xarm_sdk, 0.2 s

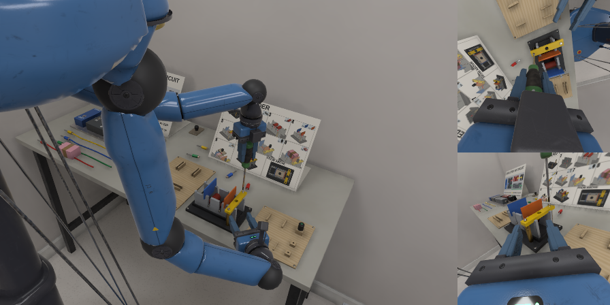R 409 -280 89, 67 74 -8, 74 -67 0, 50. L 531 -224 248, 0 0 -100, -85 52 0, 30. Base. Camera -264 -582 855, 73 39 -57, 50 -86 5
right.set_servo_cartesian([409.4, -280.0, 88.7, -179.5, -85.1, 47.3])
right.set_gripper_position(448)
left.set_servo_cartesian([530.7, -224.2, 247.9, 179.9, 0.3, -121.6])
left.set_gripper_position(274)
base.move(0.0, 0.0, 0.0)

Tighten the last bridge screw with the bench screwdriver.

right.set_servo_cartesian([410.0, -280.2, 88.5, -179.2, -85.1, 47.0])
left.set_servo_cartesian([532.0, -224.7, 248.6, 179.9, 0.3, -97.6])
left.set_gripper_position(186)
base.move(0.2, -0.1, 0.0)
